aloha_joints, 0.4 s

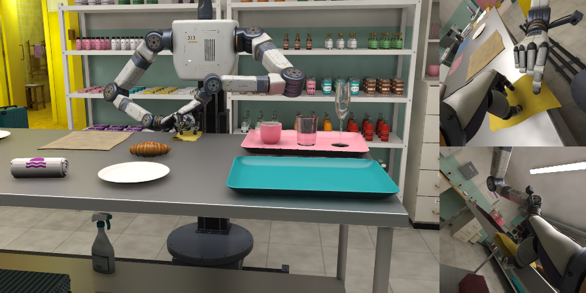R joints -7 44 -48 114 -1 22 9, 339 -14 903, 53 68 -50, 9 54 83, 42, tips 15 8 125, 15 86 125, 6 44 74, -10 41 66, -21 39 59. L joints 55 35 -78 113 68 -56 -13, 408 -5 916, 1 1 -100, -9 100 1, 24, tips 15 -20 125, 15 -75 126, 6 -43 74, -10 -40 66, -22 -39 60. Torso joints 771. Base. Camera 2134 417 1288, -96 -16 -24, -17 99 -1
[0.963, 0.605, -1.369, 1.967, 1.180, -0.981, -0.223, 0.25, 0.015, -0.020, 0.125, 0.015, -0.075, 0.126, 0.006, -0.043, 0.074, -0.010, -0.040, 0.066, -0.022, -0.039, 0.060, -0.129, 0.767, -0.838, 1.990, -0.009, 0.386, 0.160, 0.44, 0.015, 0.008, 0.125, 0.015, 0.086, 0.125, 0.006, 0.044, 0.074, -0.010, 0.041, 0.066, -0.021, 0.039, 0.059, 0.771, 0.000, 0.000, 0.000]

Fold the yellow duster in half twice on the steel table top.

[0.959, 0.601, -1.377, 1.956, 1.178, -0.982, -0.228, 0.26, 0.015, -0.019, 0.125, 0.016, -0.077, 0.126, 0.006, -0.043, 0.074, -0.010, -0.040, 0.065, -0.021, -0.039, 0.060, -0.162, 0.762, -0.802, 2.015, 0.019, 0.370, 0.161, 0.33, 0.015, 0.014, 0.125, 0.015, 0.077, 0.125, 0.006, 0.044, 0.074, -0.010, 0.041, 0.066, -0.021, 0.040, 0.059, 0.771, 0.000, 0.000, 0.000]
